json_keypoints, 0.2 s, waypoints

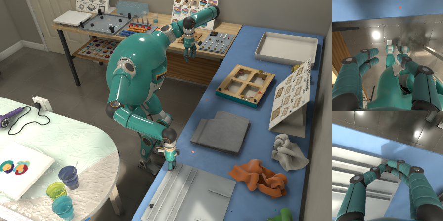R 523 -506 824, 0 0 -100, -40 92 0, 7, tips 0 -13 144, 12 8 144, -12 15 146. L 293 138 1052, 0 1 -100, -1 -100 -1, 40, tips 0 29 146, 12 -28 147, -12 -28 147. Base. Camera 1037 -1251 2027, -42 61 -67, 85 52 -7
{"right": {"points": [523.8, -505.4, 944.3, 528.8, -518.1, 824.4, 517.8, -493.3, 824.3], "thumb": [0.0, -12.8, 144.5], "index": [11.5, 7.8, 144.3], "middle": [-11.5, 15.1, 146.2]}, "left": {"points": [292.7, 136.8, 1172.2, 293.0, 107.7, 1052.0, 293.5, 167.5, 1052.4], "thumb": [0.0, 29.1, 145.7], "index": [11.5, -27.9, 146.6], "middle": [-11.5, -27.9, 146.6]}, "base": [0.0, 0.0, 0.000]}

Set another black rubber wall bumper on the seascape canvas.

{"right": {"points": [523.9, -505.3, 945.8, 527.3, -514.8, 825.9, 519.3, -496.5, 825.8], "thumb": [0.0, -7.8, 142.5], "middle": [-11.5, 7.1, 143.2]}, "left": {"points": [292.8, 136.7, 1172.2, 293.2, 107.3, 1052.0, 293.6, 167.7, 1052.4], "thumb": [0.0, 29.0, 145.7], "index": [11.5, -27.6, 147.0], "middle": [-11.5, -27.6, 147.0]}, "base": [0.1, 0.0, 0.000]}
